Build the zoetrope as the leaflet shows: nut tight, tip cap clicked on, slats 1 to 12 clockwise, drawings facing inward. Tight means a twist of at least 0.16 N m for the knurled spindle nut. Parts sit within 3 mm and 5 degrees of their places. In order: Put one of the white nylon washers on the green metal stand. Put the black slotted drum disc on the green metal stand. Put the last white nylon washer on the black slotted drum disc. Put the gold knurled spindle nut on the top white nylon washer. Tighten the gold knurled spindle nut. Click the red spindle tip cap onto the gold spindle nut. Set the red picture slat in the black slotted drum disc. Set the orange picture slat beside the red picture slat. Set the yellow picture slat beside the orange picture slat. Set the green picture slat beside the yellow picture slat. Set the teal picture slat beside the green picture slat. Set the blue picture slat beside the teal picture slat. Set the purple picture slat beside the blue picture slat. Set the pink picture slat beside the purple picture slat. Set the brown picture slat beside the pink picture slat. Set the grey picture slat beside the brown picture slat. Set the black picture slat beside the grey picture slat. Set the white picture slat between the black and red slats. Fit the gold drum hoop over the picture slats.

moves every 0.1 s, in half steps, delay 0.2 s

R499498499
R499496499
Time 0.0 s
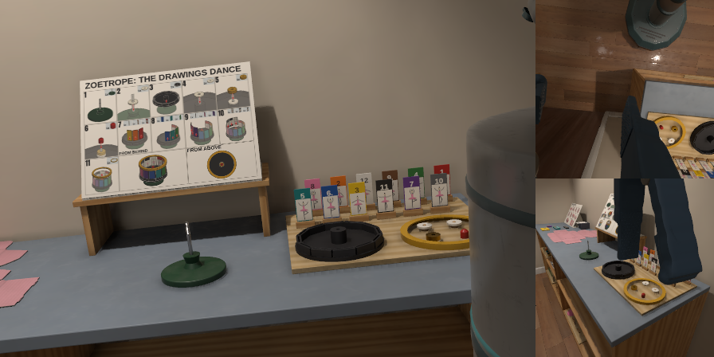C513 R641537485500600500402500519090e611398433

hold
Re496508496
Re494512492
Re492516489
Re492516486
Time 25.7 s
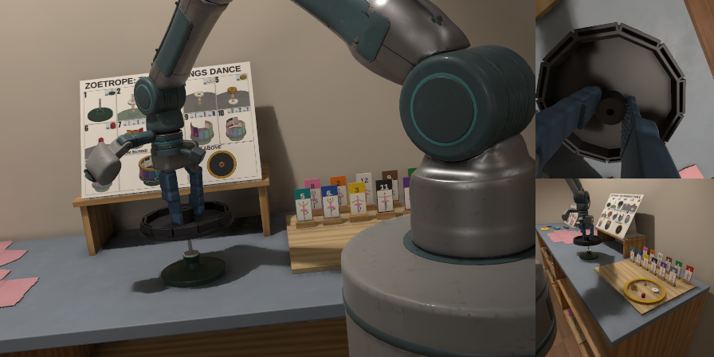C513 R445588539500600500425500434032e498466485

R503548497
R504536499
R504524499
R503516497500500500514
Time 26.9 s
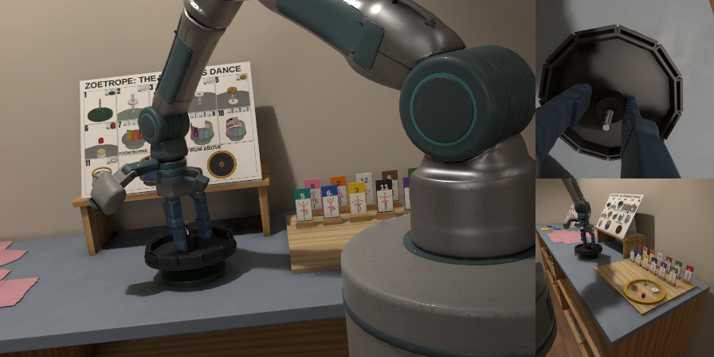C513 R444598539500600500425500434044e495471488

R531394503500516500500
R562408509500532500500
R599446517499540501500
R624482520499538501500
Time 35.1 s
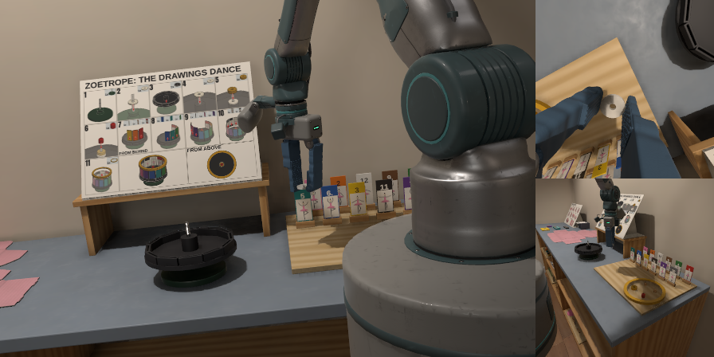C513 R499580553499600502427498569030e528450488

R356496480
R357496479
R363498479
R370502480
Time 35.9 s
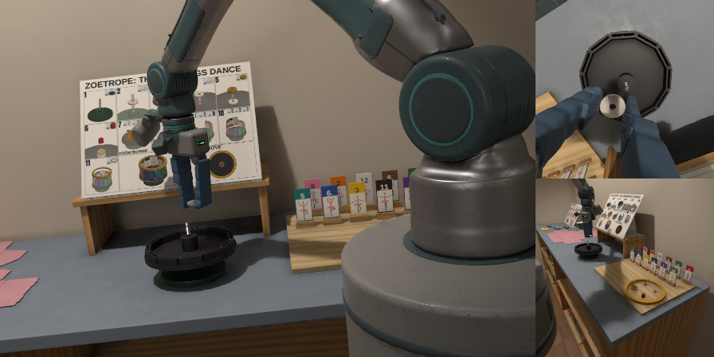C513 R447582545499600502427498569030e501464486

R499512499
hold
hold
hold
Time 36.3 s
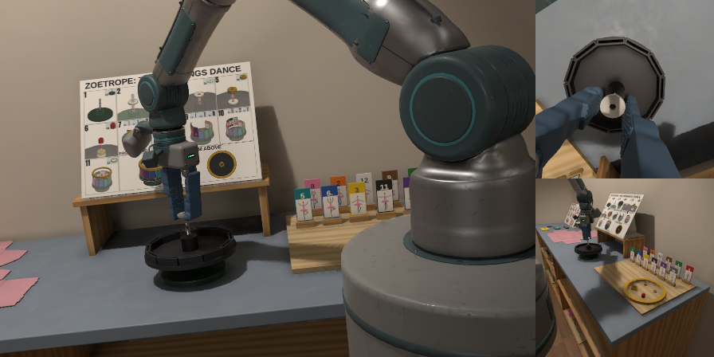C513 R445585545498600502427497569030e499466487

R501498499
hold
hold
R504496499
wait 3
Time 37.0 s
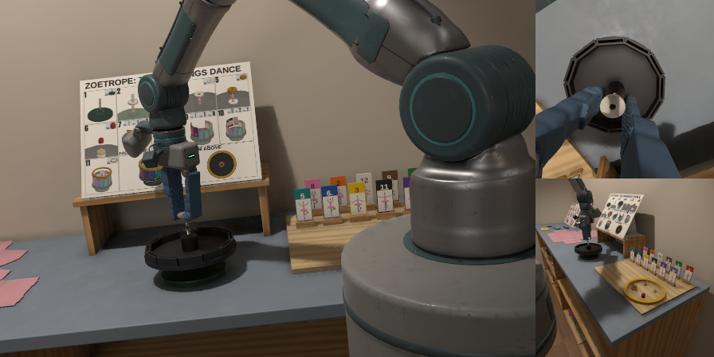C513 R445585545498600502427497569030e499466487

R501506499
R501514499
R501516496
R501512496
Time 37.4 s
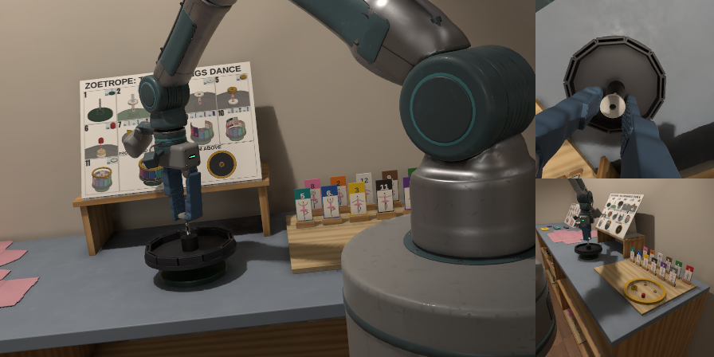C513 R445587545498600502427497569030e499467487

R503512497
R501512499
hold
hold
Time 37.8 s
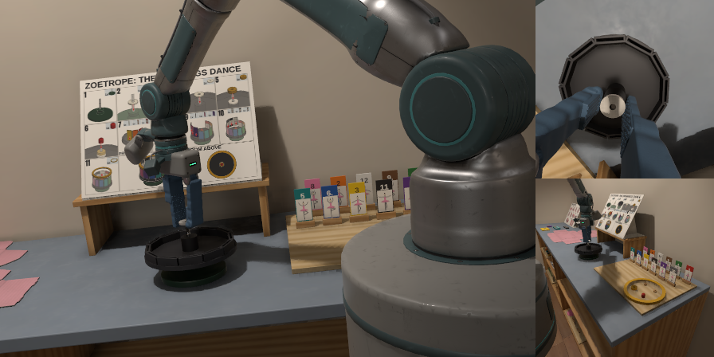C513 R445590545498600502427497569030e498468488

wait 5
R503496497
hold
hold
R503500497506500506500
R501504499511500511500
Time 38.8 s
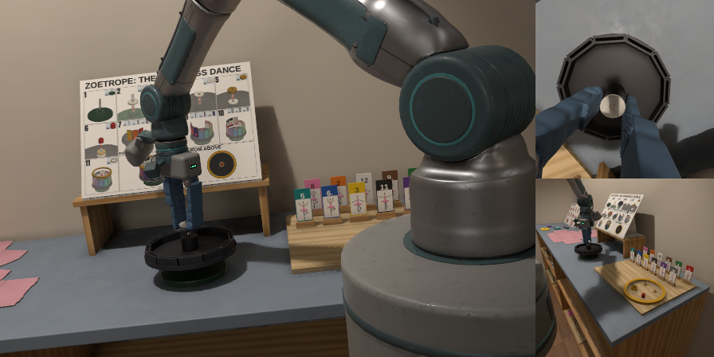C513 R445590545498600502427497569030e498468488

R501508499514500514500
R503512497511500511500
R503514497507500507500
R503512497501500501514
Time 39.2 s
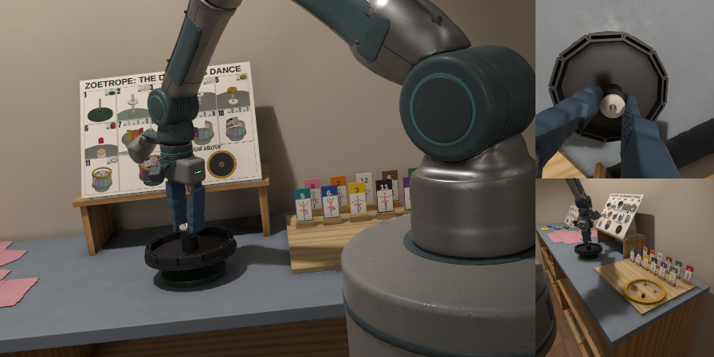C513 R444592545489599511428484568030e500465486

R504508496499500499505
hold
R504498496500500500500
R504496496
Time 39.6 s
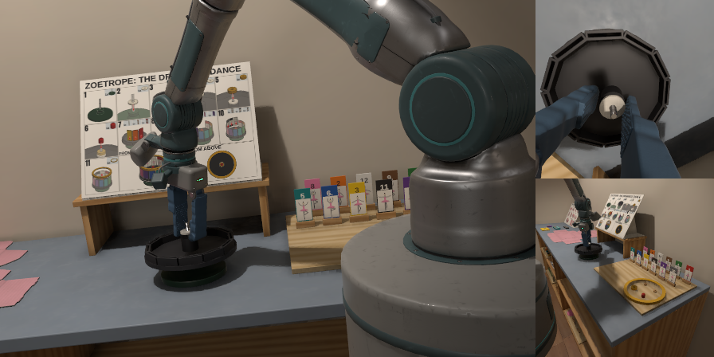C513 R444594545488599511428484568035e500466487

R503482497
R503462500
R508426500
R523404500
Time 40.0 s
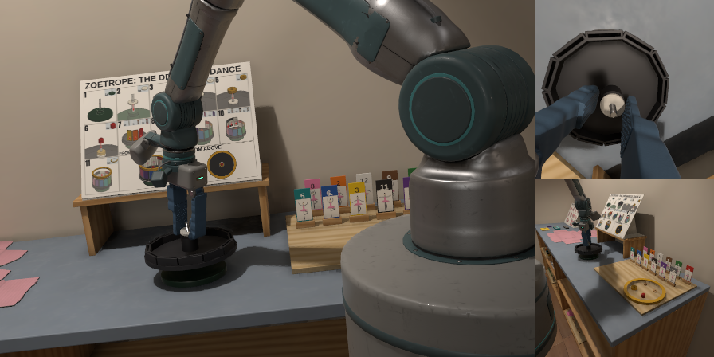C513 R444591545488599512428483568035e501464486

R566422501
R612460501
R640490502499498499500
R643498502
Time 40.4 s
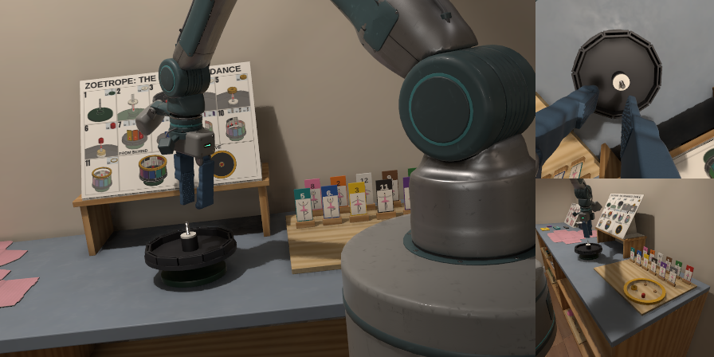C513 R457577546488599512428483567035e511453481

R643504502
R644506500
R646508502499498499500
R646510502
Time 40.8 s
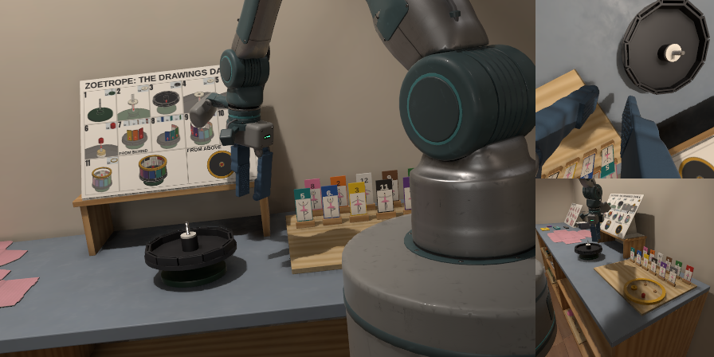C513 R486578547488599512427483567035e525446482

R643512502
R643518499
R643520502
R643524502499498499500
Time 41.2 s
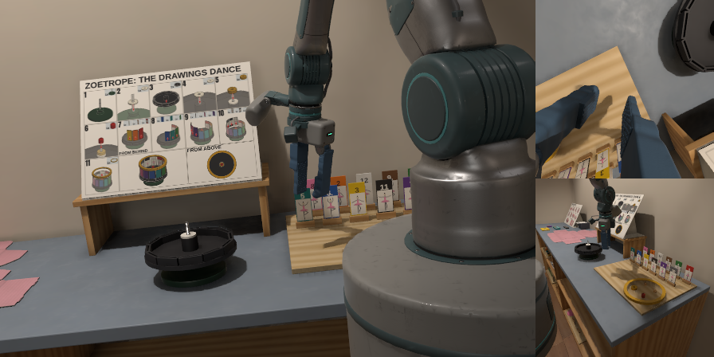C513 R515581547487599511427483566035e539443484

R643528502
R640532502500498497500
R633530500
R623528501
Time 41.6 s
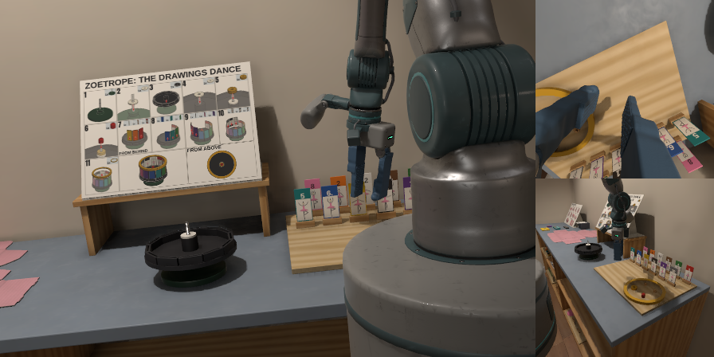C513 R544587548487599510426483565035e554445488

R605524500
R583520501
R555514501
R533508499
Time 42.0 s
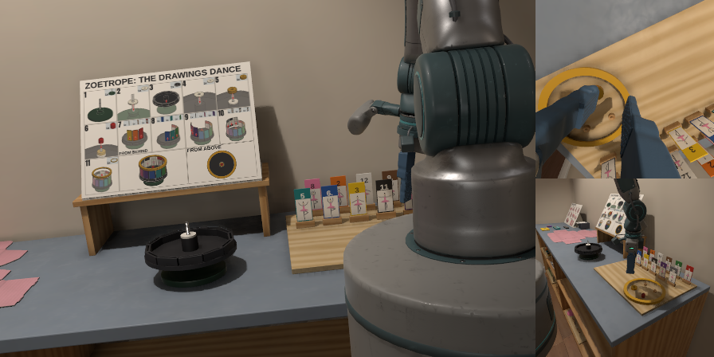C513 R566592549487599511426484565035e566448492

R516502499
hold
R500498500500498500500
hold
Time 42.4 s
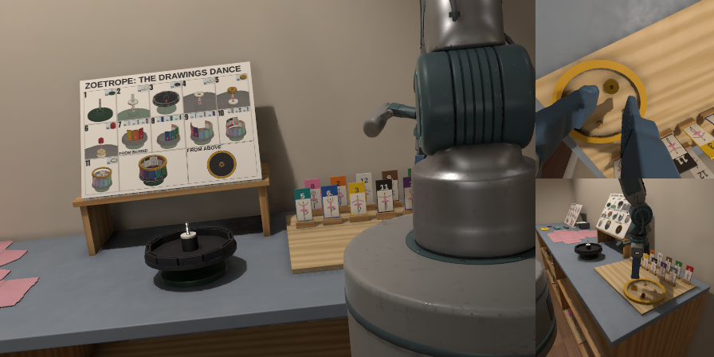C513 R571593549488599511426484565035e569449492

R499498499
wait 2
R497498497
R496498499
hold
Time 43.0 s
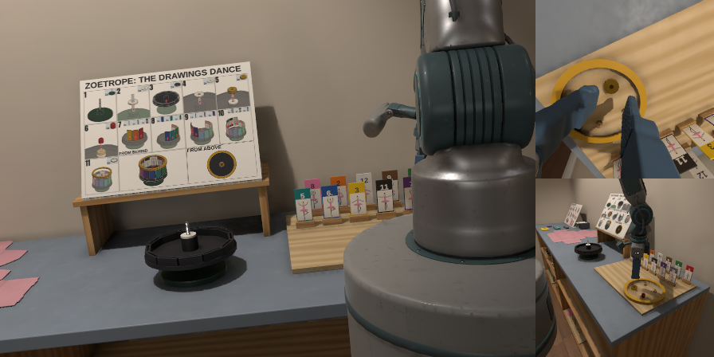C513 R570593549488599510425484564035e569449493

hold
hold
R500506500500510500500
R500518500500520500500
R501544499501524499500
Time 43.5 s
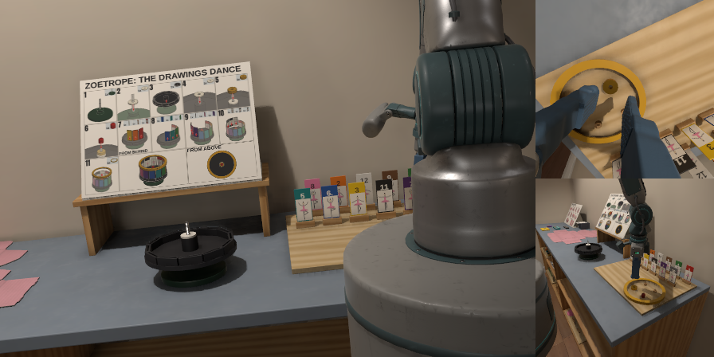C513 R570593549488599510425484565035e569449493

R501566496501520499500
R501572496
R503560497500504500500
R501540496
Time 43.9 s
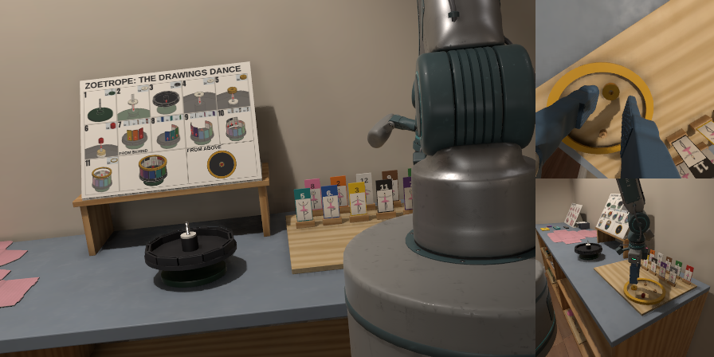C513 R570604549490599512436484575035e570457500

R501524496
R500510497
R499504499
R499500499
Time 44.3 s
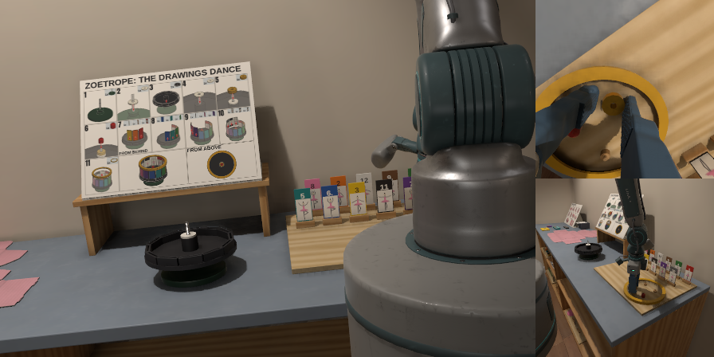C513 R571612549490599512436484576035e571461504

R499500499500500500487
hold
hold
hold
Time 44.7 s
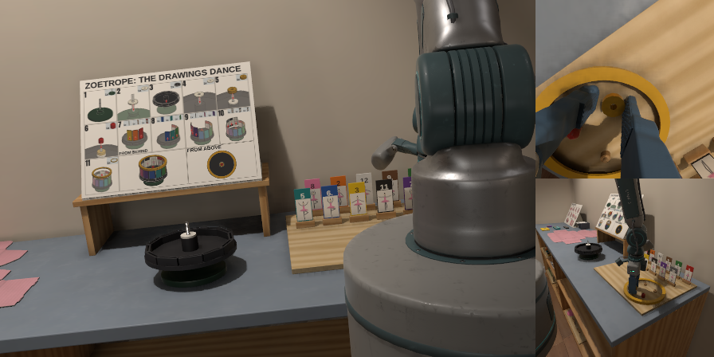C513 R571612549490599512437484576029e570462504

hold
hold
R499494499
R499488499
R500482497
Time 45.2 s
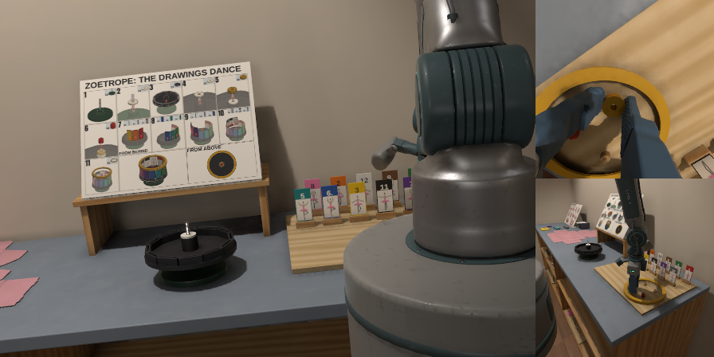C513 R571612549490599512436484576028e570461504

R500476497
R499460499
R499444499
R499434499
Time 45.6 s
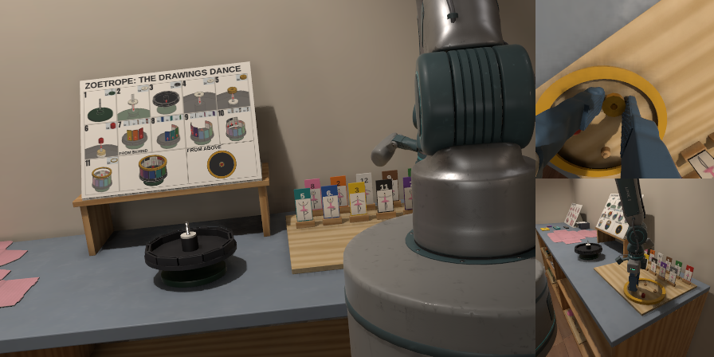C513 R571609549490599512437484576028e570458501

R500436497
R499450499
R499468499
R499484499
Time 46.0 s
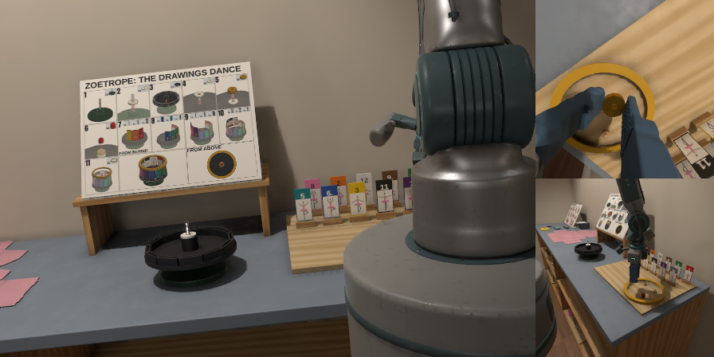C513 R571596549490599512436484576028e569450493

hold
hold
hold
R487496499500486500500
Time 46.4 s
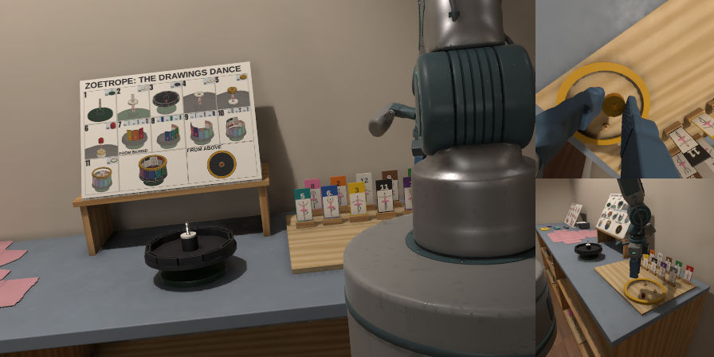C513 R571594549490599512436484576028e568449492

R472490497500470500500
R445484496500442500500
R421476494500420500500
R404474494500402500500
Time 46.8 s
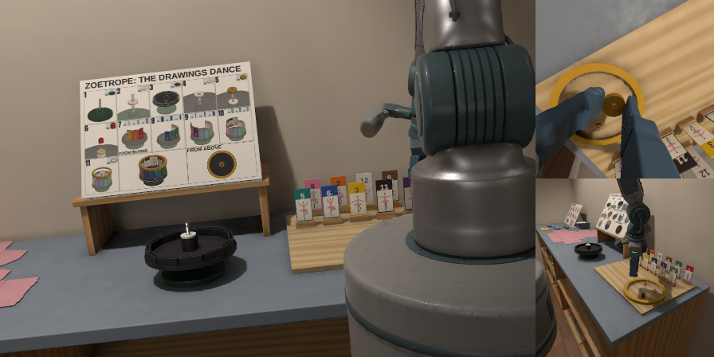C513 R565592548488599510422485560028e566448492

R397472493499394501500
R395470494497390503500
R397470493497390503500
R397470493500390503500
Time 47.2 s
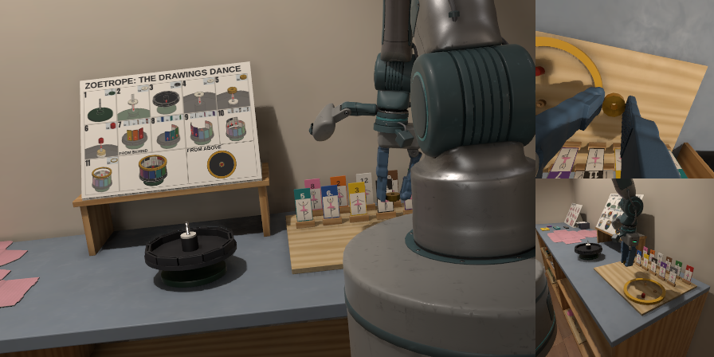C513 R545587547486599499401485492028e555447491

R397472493500390503500
R398474494499390501500
R400476493497392500500
R400478493499392501500
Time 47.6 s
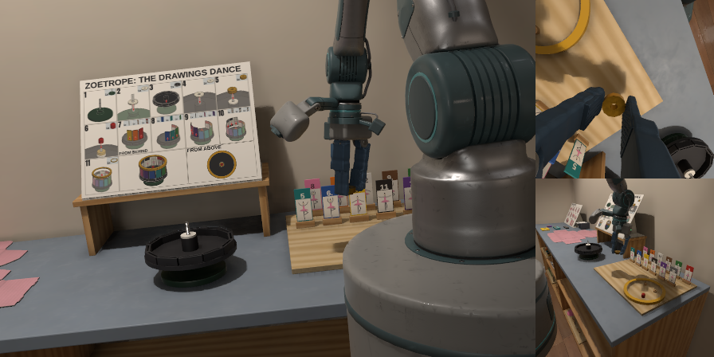C513 R523582546490599489437485424028e543448491

R398480494499390501500
R400484496500390500500
R398486497500392500500
R398488497499392501500
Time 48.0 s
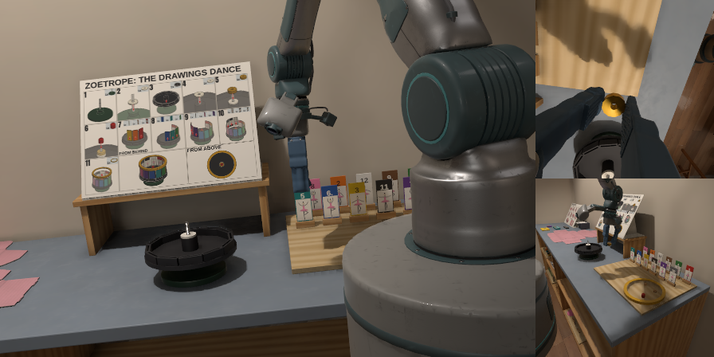C513 R502578545502599484510484402028e529451490

R398490497499392501500
R398494497501390501500
R398496497501390501500
R397496499501390501500
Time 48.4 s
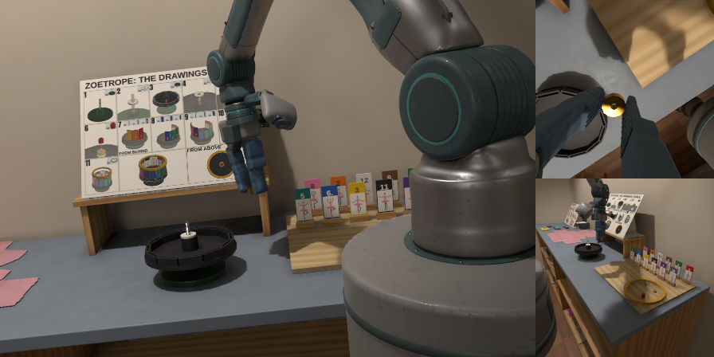C513 R481577545513599490577484438028e515456488

R398498500501392501500
R407502500501398501500
R422510499500404503500
R445518499500420503500
